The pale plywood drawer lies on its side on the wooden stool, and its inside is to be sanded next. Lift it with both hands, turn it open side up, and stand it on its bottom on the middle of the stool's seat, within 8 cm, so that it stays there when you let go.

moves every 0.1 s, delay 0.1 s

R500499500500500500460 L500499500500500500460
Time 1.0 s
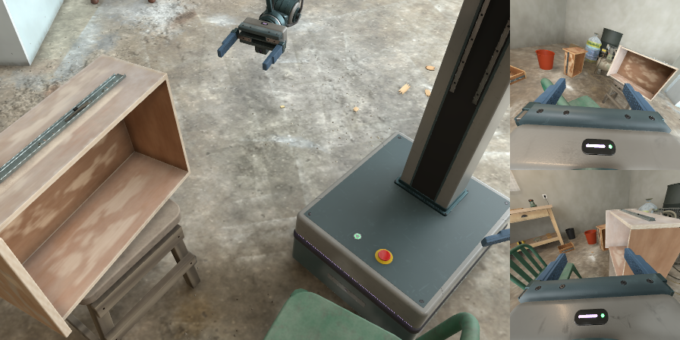C549 R498671484453507412412505548110e561603584 L603672344403510478476482596110e721626405

R498497497498502499500 L496500499500502500500
R494494493496504498500 L490499498500504501500
R488491487492507497500 L480499497501508502500
R483487482488510495500 L471498497503511503500
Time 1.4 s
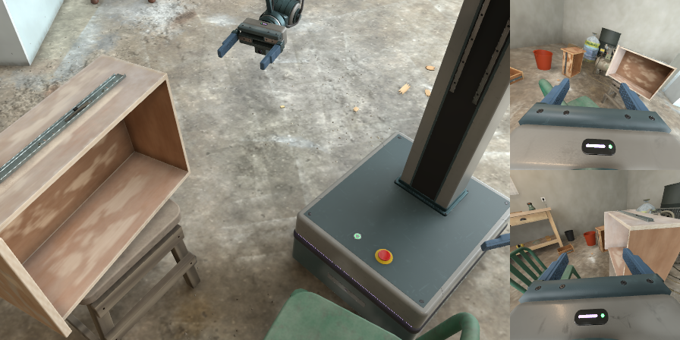C549 R497670483450505413414508550094e562604583 L601672344402509480479482596085e720627405

R479485479485513494500 L464499498505513502500
R478484478484513493500 L460499500507514501500
R478484479483513493500 L458500501508513500500
R479485479483513493500 L458500502510512499500
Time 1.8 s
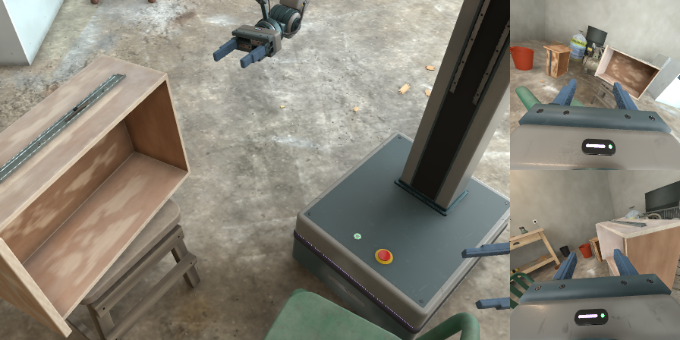C549 R490666476439495421423523559070e567613578 L589671343400507496494476597070e710635401

R479486480483513493500 L457501503511511498500
R479487479483513493500 L457502504512510497500
R479488479483512493500 L457503503512509496500
R479489478482512493500 L457504503513508495500
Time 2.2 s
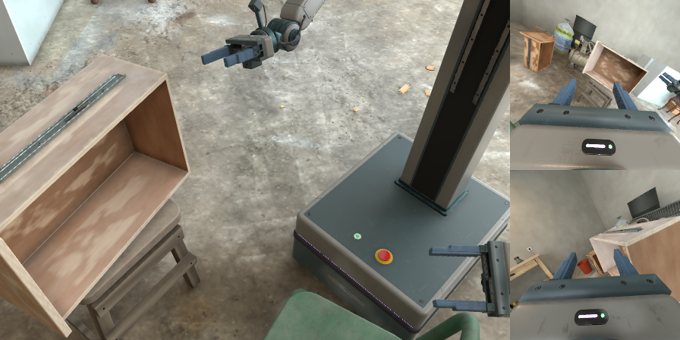C549 R482661469426486434435542563070e572624568 L574672344401509510506464593070e695644399

R478489478482512493500 L457505503513507494500
R478490476482511493500 L456505503513507494500
R478491475483511493500 L456506503513506493500
R477492473482511493500 L457506503513505492500
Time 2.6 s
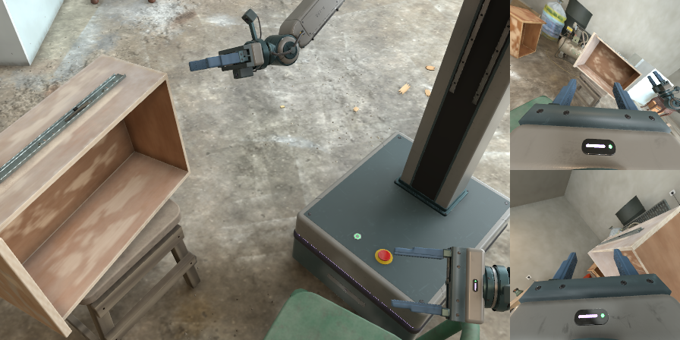C549 R475658461417479448448560561070e576635554 L559674345403513520511449585070e678651397

R476493471482511492500 L457506503513504492500
R475493468482511492500 L457506503512504492500
R474493465483510492500 L457507504512504491500
R472492462482510492500 L457507505512503491500
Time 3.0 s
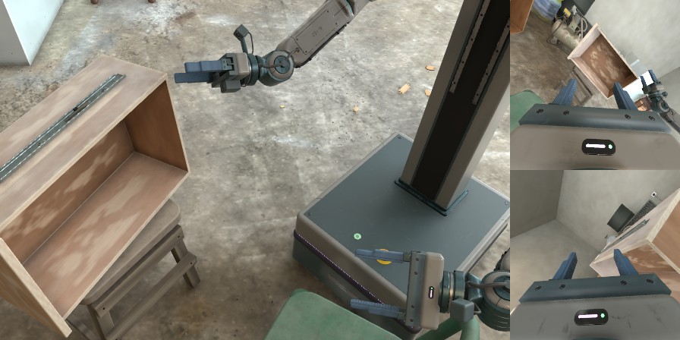C549 R466656451409478465461576552070e577646536 L544677346405518527510436576070e661654395

R470491460482510492500 L457508507512503490500
R468489458482511491500 L458508508512503490500
R465487457483511491500 L458508509512503490500
R463485456483511491500 L458509510511503490500
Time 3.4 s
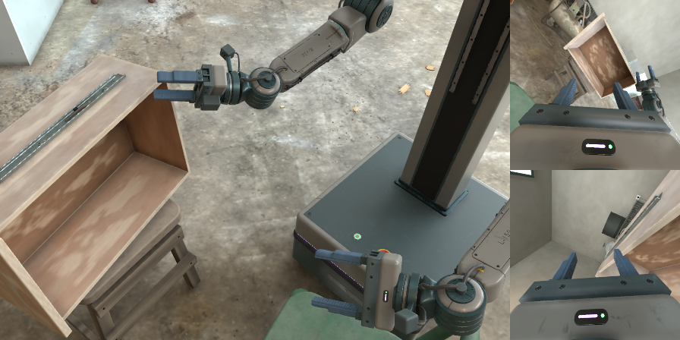C549 R455653437404481481475589538070e573654513 L529680349409524534504424565070e644654394

R462481457483510490500 L458510512511504490500
R462479459483510490500 L459510515511504489500
R462475462483510489500 L460511517510504489500
R462473465483509489500 L462511519509504488500
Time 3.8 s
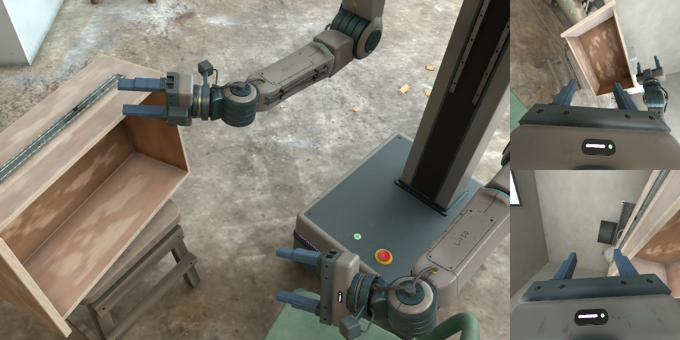C549 R442647422401490497489597521070e563656490 L514684353414530541497416554070e628652391

R464472469484508489500 L465512520508505488500
R468473473485507490500 L468511520508505489500
R475477479487506491500 L475509517506504491500
R482481485490504493500 L483506514504503493500
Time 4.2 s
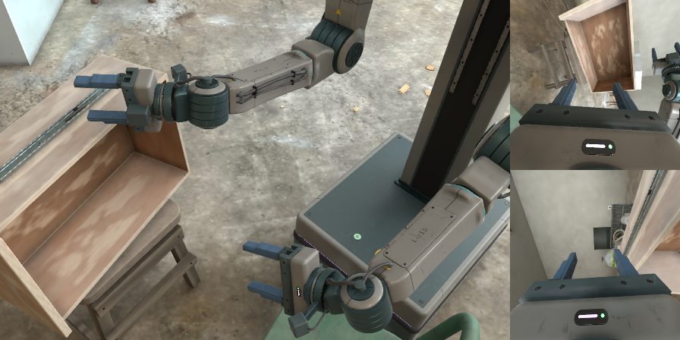C549 R429638411400503507503600503070e549652472 L502689359421536549489412546070e614648390

R490487491494503496500 L490503509
L496501505501501498500
hold
hold
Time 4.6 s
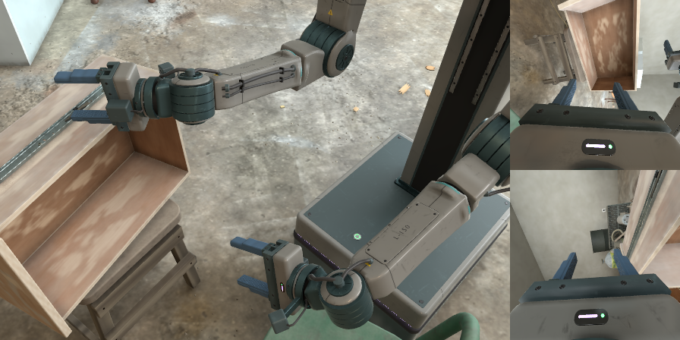C549 R425635408401508510508600496070e543649465 L498690362424538552485411544070e608645389

hold
hold
hold
R501498501 L501498500
R501497502 L501497500
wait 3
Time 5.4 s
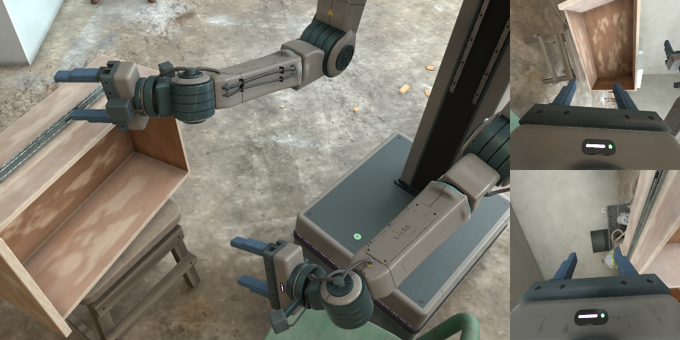C549 R425634408401508510508600496070e543649465 L498690362424538552485411544070e608645389

hold
R501500500 L501501500
R501505500e499507499 L501506500e499506499
R501513500e499514499 L501513500e500514499
R501521500e499522500 L501521501e499522499
R501528500e500525500 L501527501e499524498
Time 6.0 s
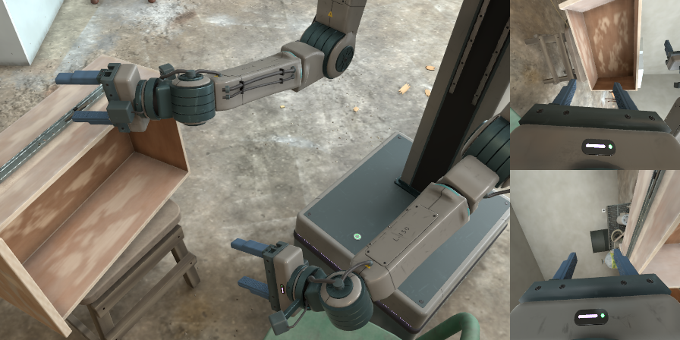C549 R426637408401508510508600496070e543651465 L498692362424538552485411544070e608647389

R501530500e500526501 L500530500e498525497
R501528501e500527500 L500528500e498525498
R501527501e499527500 L501527500e499526498
R501525501e499526500 L501525500e499526499
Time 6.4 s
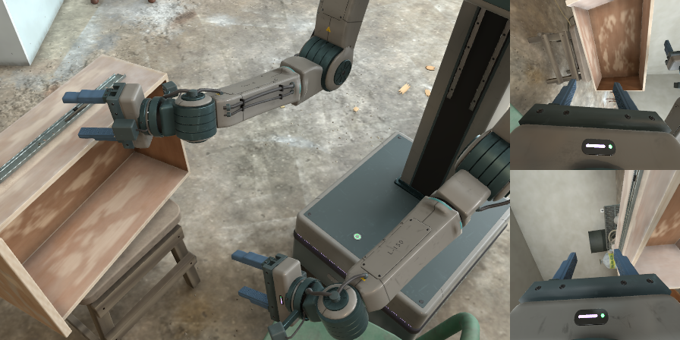C549 R426647408401508510508600496070e543660465 L498702362424538552485411544070e608656388

R501525500e499526500 L501525500e499526499
R501524500e499526499 L500524500e499526499
R501525500e499526499 L500525500e499526499
R501525500e499526500 L500525501e499526499
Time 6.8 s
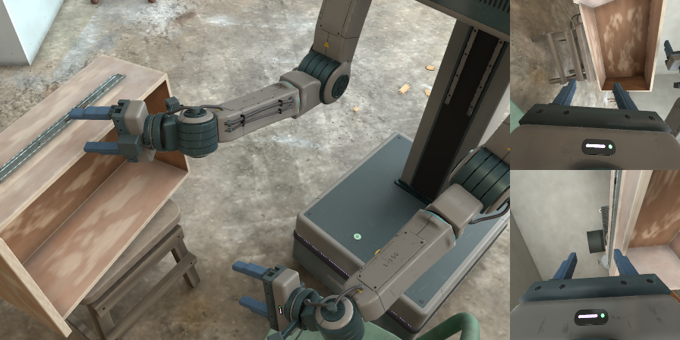C549 R426656408401508510508600496070e543669465 L498711362424538552485411544070e608665388

R501524501e499526500 L501524501e500526500
R500524501e499526500 L501525501e500526499
R500523501e498526499 L501523500e500526500
R500518500e498526498 L501519500e500527501
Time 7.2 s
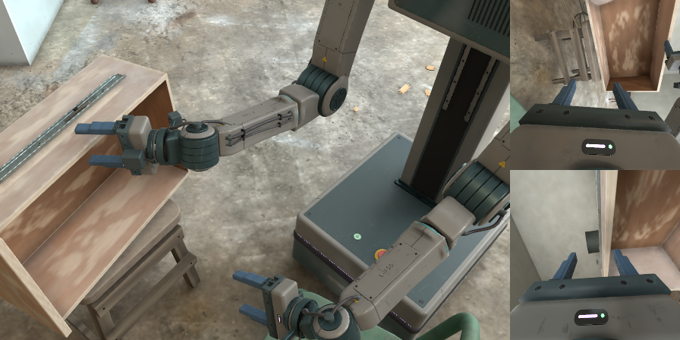C549 R426665408401508510508600496070e543678465 L498720362424538552485411544070e608674388

R501511500e499518498 L500511500e500519501
hold
hold
hold
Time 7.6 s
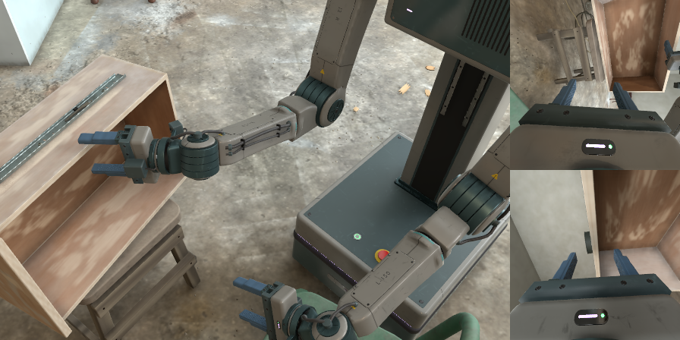C549 R426670408401508510508600496070e543685465 L498726362424538552485411544070e608681389

hold
R490501502
R480502504500500500484 L501499500
R470503506
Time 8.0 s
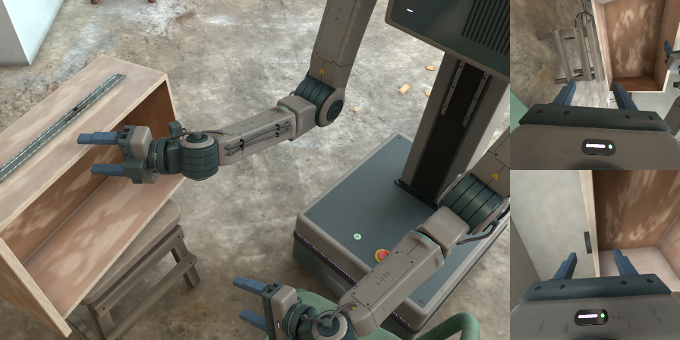C549 R424671409401508510508600496070e543685465 L498726362424538552485411544070e608681389

R466503506
R464503506
R465502506
R472501505
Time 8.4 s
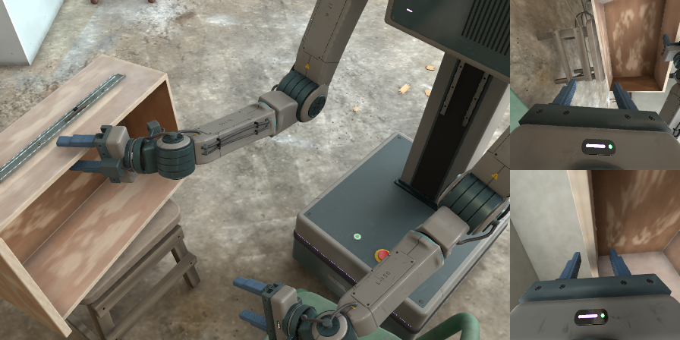C549 R412672411401508510507600496054e533682466 L498726362424538552485411544070e608681389

R480500503
R490500501
hold
hold
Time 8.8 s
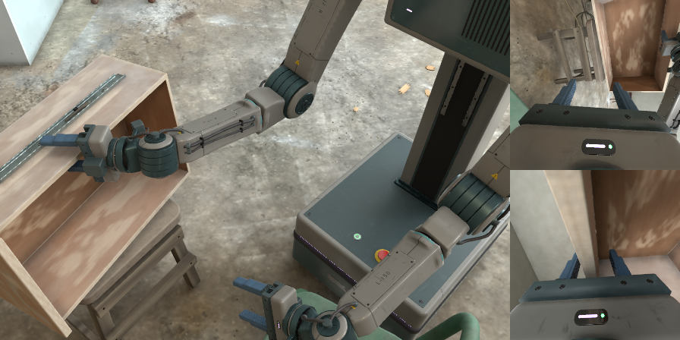C549 R405673411401508510508600496054e526680467 L498726362424538552485411544070e608681389

R500498501500500500460
R500498501500500500460
R500498501500500500460
R501498500
R501498500500500500465
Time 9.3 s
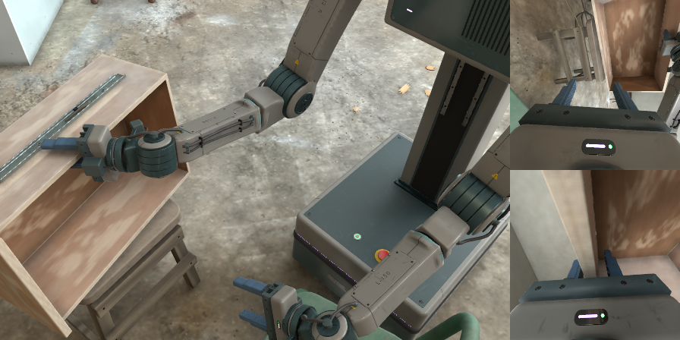C549 R405673412401508510508600496025e525680467 L498726362424538552485411544070e608681389

hold
hold
hold
hold
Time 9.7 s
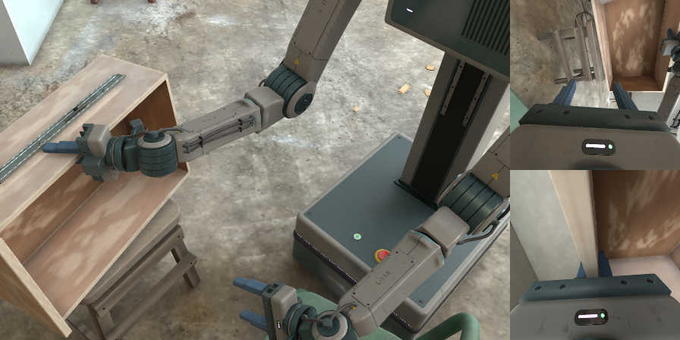C549 R405672412401508510508600496012e525680467 L498726362424538552485411544070e608681389

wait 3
R496499503499500498500
R490496506498500496500
R480493512496500492500
R474491514495500490500
R479491505495504491500
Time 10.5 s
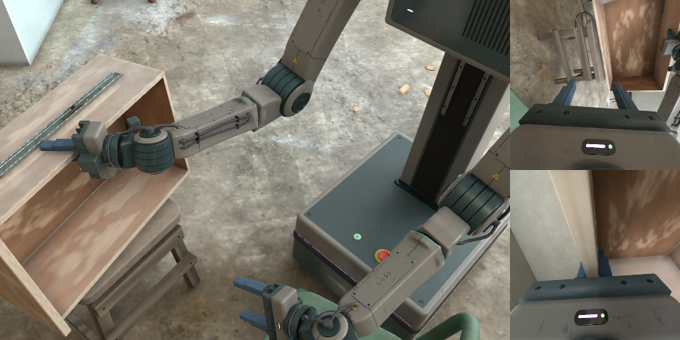C549 R403672413401511510511599494012e523679468 L498726362424538552485411544070e608681389

R490493492496508493500
R502495476497512496500
R509495466498514497500
R513496461498514497500
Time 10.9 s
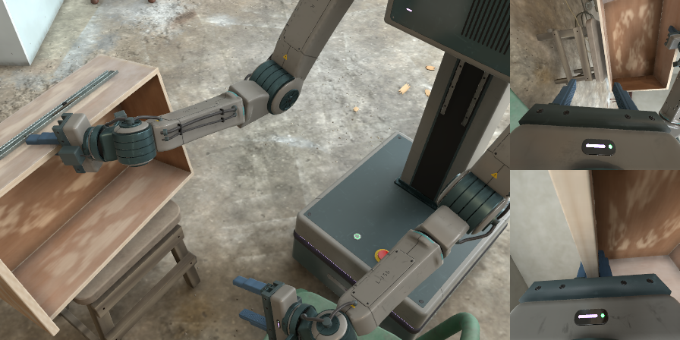C549 R397670413404519519517598488012e517674463 L498726362424539552485411544070e608681389

R513495462496514495500
R512495464494513494500
R512493468493513493500
R512492470492513492500
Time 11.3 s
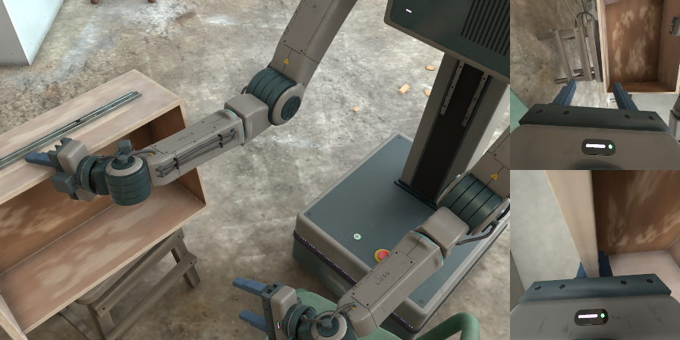C549 R401670402409517538513598486013e516665445 L498726362424539552485411544070e608681389

R511490474491512491500
R512490479490513491500
R511490484489513491500
R512489488488512491500
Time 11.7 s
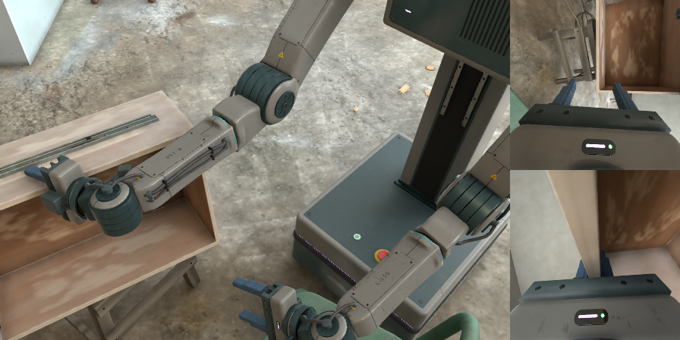C549 R404670394417522552512597479015e511651432 L498726362424539552485411544070e608681389

R511490491487512490500
R512492495486511491500
R511493499486511491500
R509495504486508492500
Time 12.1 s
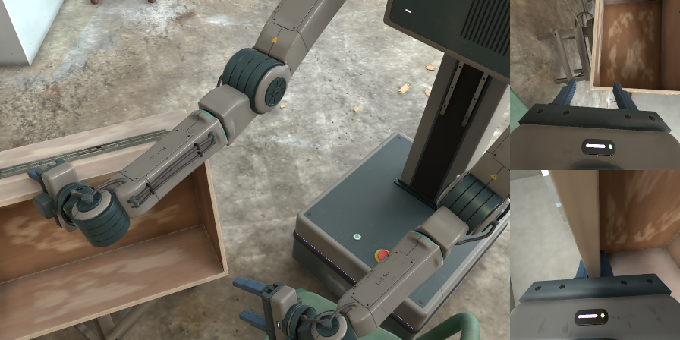C549 R407669392428531562512594468015e506637425 L498726362424539552485411544070e608681389

R505497507487505492500
R501498508488501493500
R500498507
R501498504492499494500
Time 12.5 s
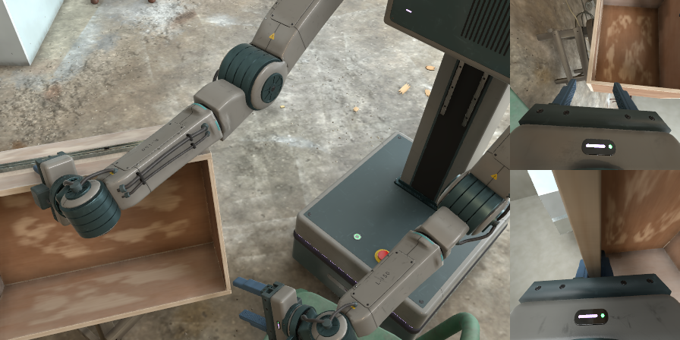C549 R408669396435539565512590458015e505637427 L498726362424538552485411544070e608681389

hold
hold
hold
L493504505500497502500
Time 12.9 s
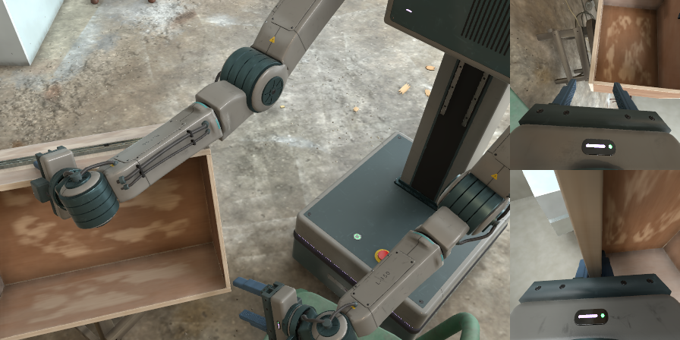C549 R407669397435541564513589456016e505640428 L498726362424538552485411544070e608681389

L484509509500495505476
L476513514501493507500
L472514515501493507500
L470515517500494505500
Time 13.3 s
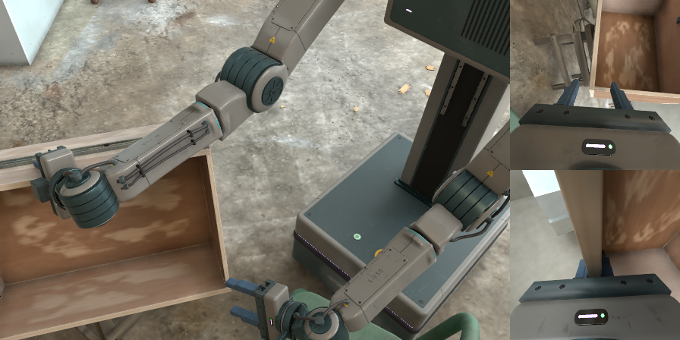C549 R407669397435542564513589456016e505640428 L491730366418533547488410542046e604680390

L469514517
L468512518
L469511517
L475508515500500500500
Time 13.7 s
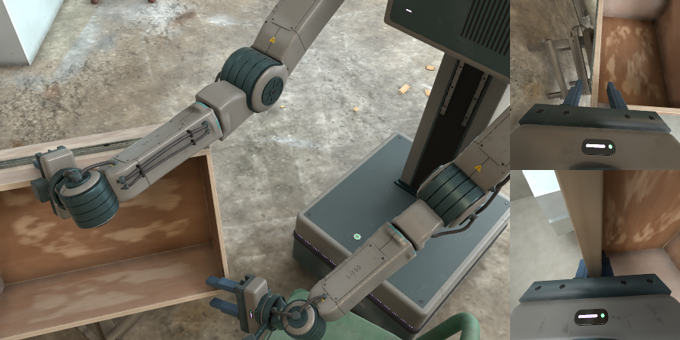C549 R407669397435541564513589456016e505640428 L481735371416531545489410542046e597675389

L483505510
L492501505
L497499503
hold
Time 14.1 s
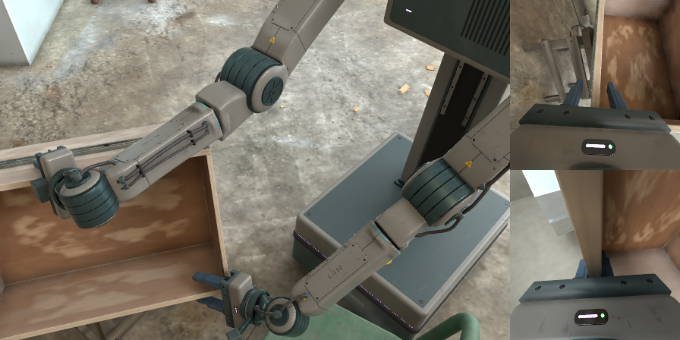C549 R407669397435541564513589456016e505640428 L475738374416531545489410542046e587667383

L501497501500500500460
L502497500500500500460
L502497500500500500460
hold
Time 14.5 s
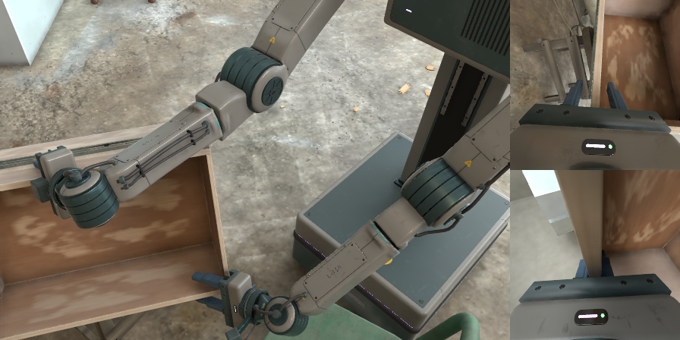C549 R407669397435542564513589456016e505640428 L475737374416531545489410542044e586667383

L502497501500500500466
hold
hold
hold
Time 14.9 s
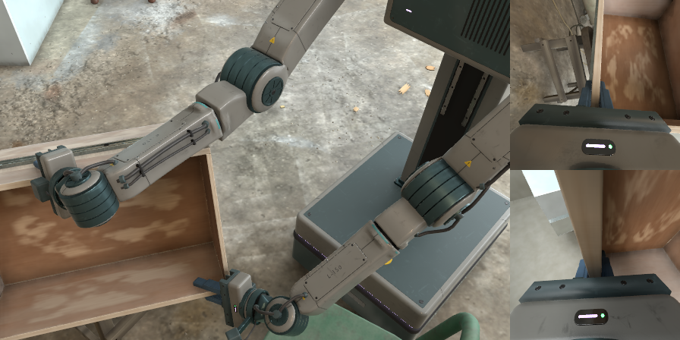C549 R407669398435542564513589456016e505641429 L475737375416530545489409541012e587667383

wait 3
R503492493495500496500 L502493497
R504486490496500497500 L502487493
R504475485497500498500 L503476487
R505464481497500498500 L502467483
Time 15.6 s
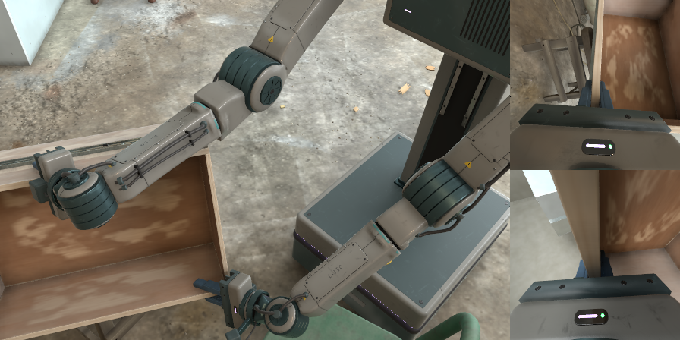C549 R407669397435541564513589456014e505639428 L475736373417532545488410542012e588668384

R505455480495500499500 L500459481499500501500
R504451484494501499500 L497454477498501502500
R500460489492502500500 L495459473494501502500
R495472494490503499500 L491465469491502501500
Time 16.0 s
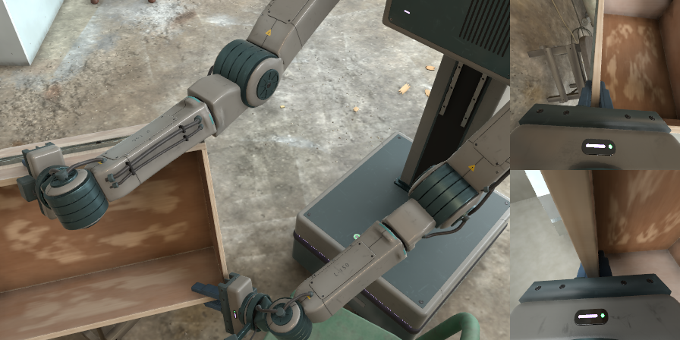C549 R406660392436542565513588455012e504632424 L476726365418535545487412545012e593672387

R491482503487503499500 L487470471488503500500
R490487513486504499500 L485472476487504500500
R490490525485504500500 L484474488487504500500
R490493532486504500500 L484477499487503501500
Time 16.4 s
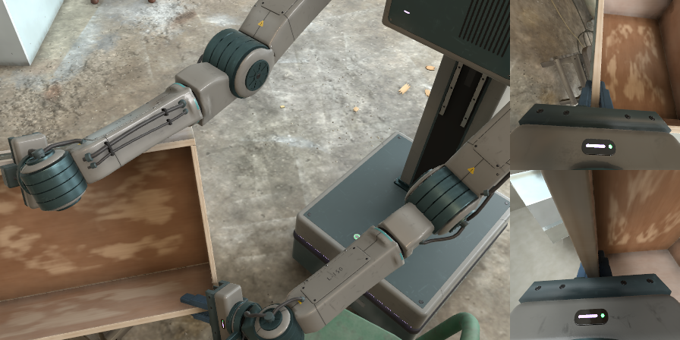C549 R402660394441553561513581442012e500627425 L471718355421544543487419558012e589668381

R491500534488503500500 L485487509489502501500
R494507532491502501500 L488499514492501502500
R497513528 L492511518495501502500
R500515523 L495518519
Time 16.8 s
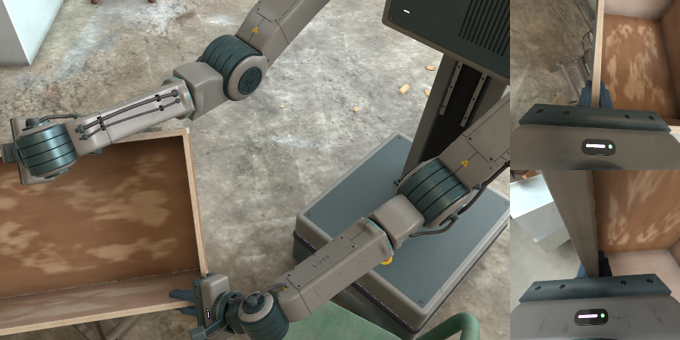C549 R398665406444561556512572432012e497637435 L467717357423550540488427568012e584664381

R501512517498500502500 L497518518
R502508512 L499513514
R502501508 L500507510
R503495504 L500502507
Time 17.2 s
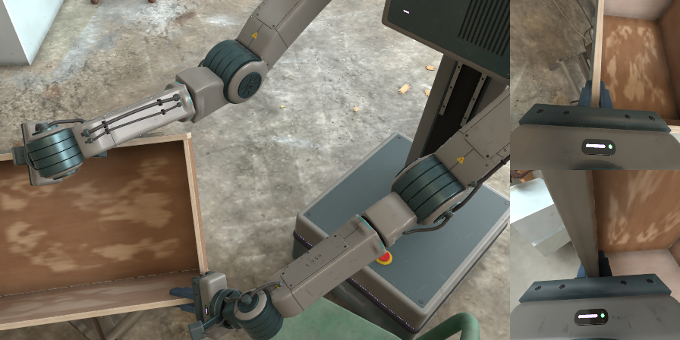C549 R397675412445562556511572431012e497644440 L465726363423550540488428569012e582662381

R502498503 L501501506
R501494500
hold
hold
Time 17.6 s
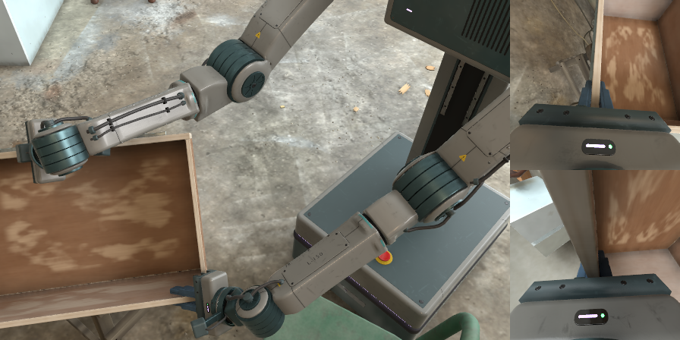C549 R397675414443562554511571430012e498646442 L465726364422550539489429569012e581661382

hold
hold
L502496500500500500500
hold
hold
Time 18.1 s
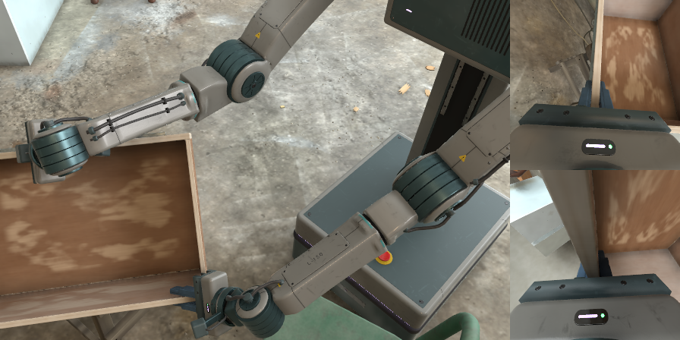C549 R397675413443562555511571431012e498646442 L465726364422550539489429569012e581661382

hold
R502493500 L502498501
L502496500
R502494500 L502495500500500500500
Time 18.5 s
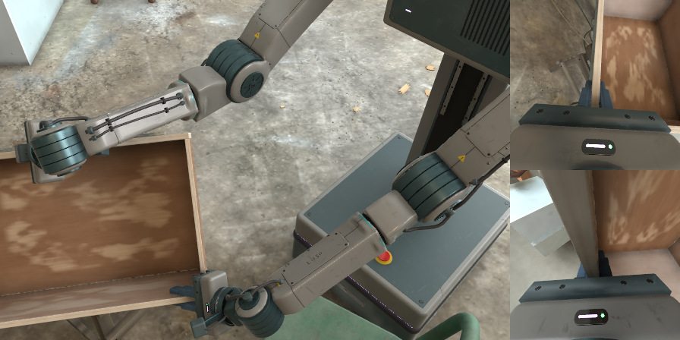C549 R397675413444562555511571431012e497646442 L465726363422550539489429569012e581662382

hold
hold
L503496500
L503495500
hold
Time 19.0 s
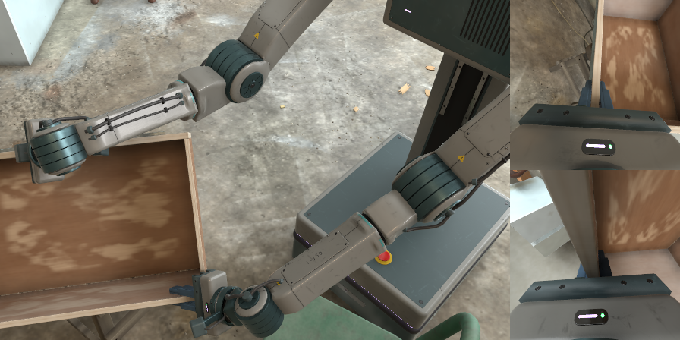C549 R397675414444562554511571430012e497646442 L465726363423550539489429569012e581662382

hold
R503493499
hold
L502497500500500500530
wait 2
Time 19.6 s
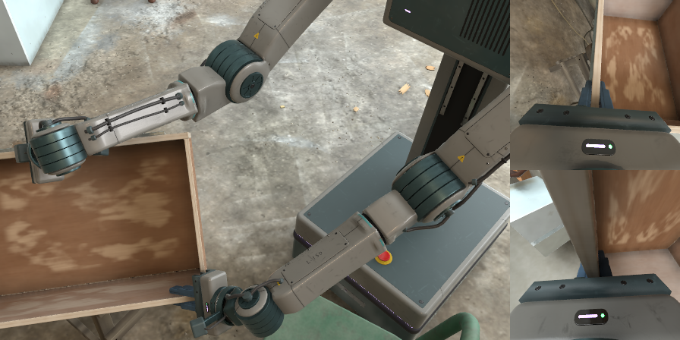C549 R397675413444562555511571431012e497646442 L465726363423550539489429569012e582662382

hold
hold
hold
L502497501
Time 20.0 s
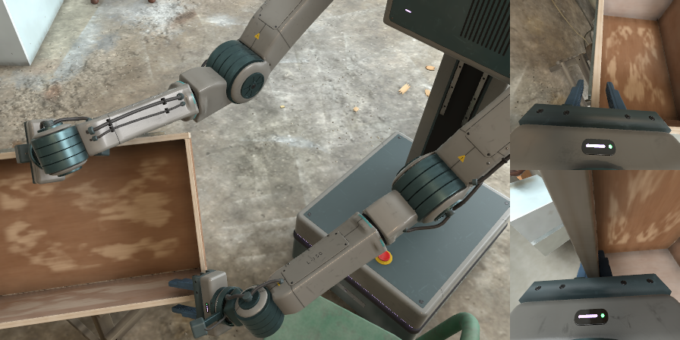C549 R397675413443562554511571431012e498646442 L465726363423550539488429569042e581662382

hold
L508494498501500501513
L518489494
R502495503499500501500 L531482488501500501500
